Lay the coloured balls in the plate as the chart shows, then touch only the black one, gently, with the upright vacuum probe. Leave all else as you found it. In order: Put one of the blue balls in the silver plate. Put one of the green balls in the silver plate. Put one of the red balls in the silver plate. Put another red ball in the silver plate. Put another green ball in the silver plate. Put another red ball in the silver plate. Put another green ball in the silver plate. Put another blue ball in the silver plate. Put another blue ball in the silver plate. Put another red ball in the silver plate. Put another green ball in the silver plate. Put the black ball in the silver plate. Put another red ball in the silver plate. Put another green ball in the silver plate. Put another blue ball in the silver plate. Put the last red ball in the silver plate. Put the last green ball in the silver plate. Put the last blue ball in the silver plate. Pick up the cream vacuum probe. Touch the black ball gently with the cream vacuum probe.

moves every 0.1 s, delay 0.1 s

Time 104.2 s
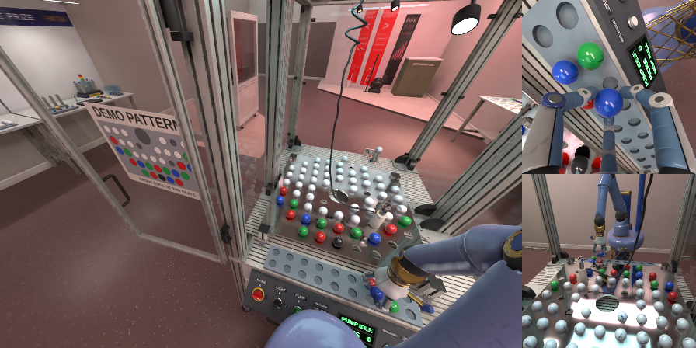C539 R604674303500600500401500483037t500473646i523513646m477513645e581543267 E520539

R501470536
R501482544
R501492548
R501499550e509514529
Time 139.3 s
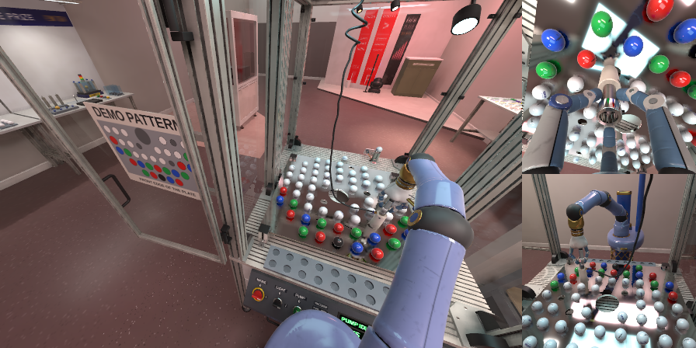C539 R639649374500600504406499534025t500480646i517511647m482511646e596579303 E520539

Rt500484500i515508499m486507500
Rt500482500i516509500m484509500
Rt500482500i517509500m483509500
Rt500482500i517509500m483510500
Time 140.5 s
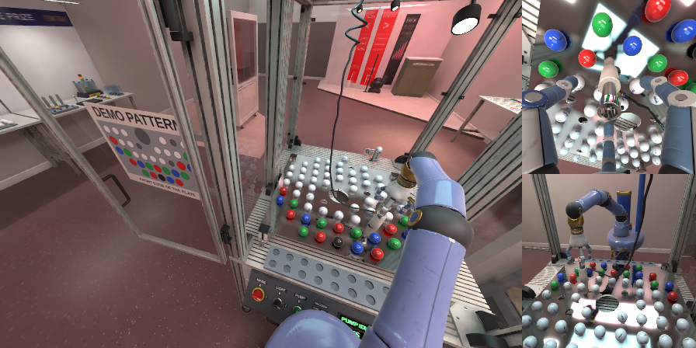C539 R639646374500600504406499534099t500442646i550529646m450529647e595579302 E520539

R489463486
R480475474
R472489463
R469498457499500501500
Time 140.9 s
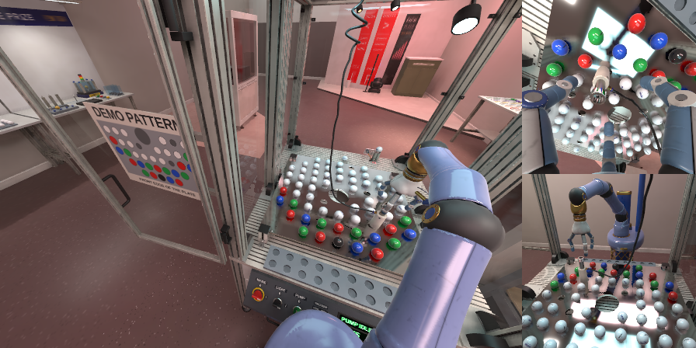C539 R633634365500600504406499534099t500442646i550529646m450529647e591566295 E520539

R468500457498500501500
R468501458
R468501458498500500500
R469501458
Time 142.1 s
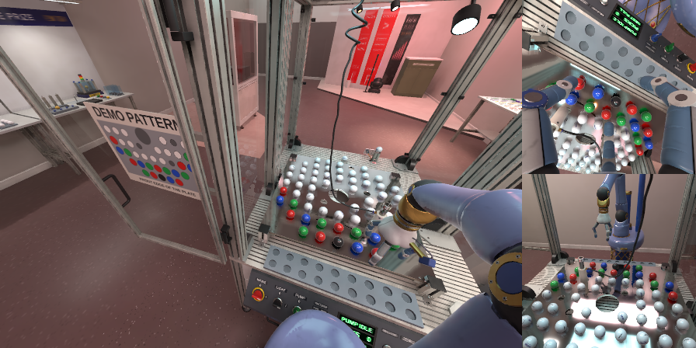C539 R598634319500600501406500534099t500442646i550529646m450529647e560535257 E520539

hold
R500500500499500500500
hold
hold
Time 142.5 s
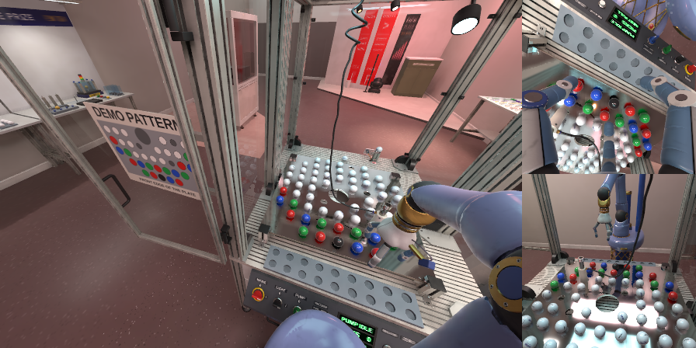C539 R598635318500600500406500534099t500442646i550529646m450529647e559535256 E520539

hold
hold
hold
hold
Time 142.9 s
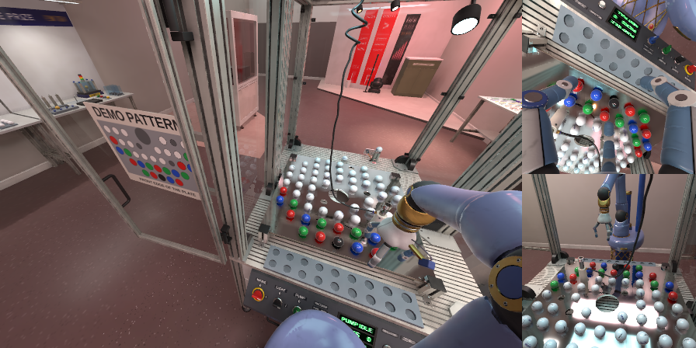C539 R598635318500600500406500534099t500442646i550529646m450529647e559535256 E520539

hold
hold
hold
hold
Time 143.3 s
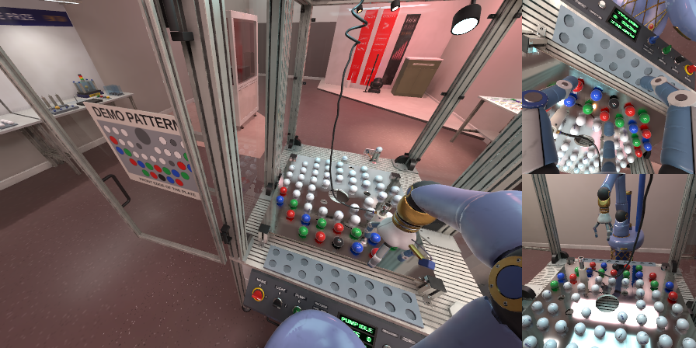C539 R598635318500600500406500534099t500442646i550529646m450529647e559535256 E520539

done
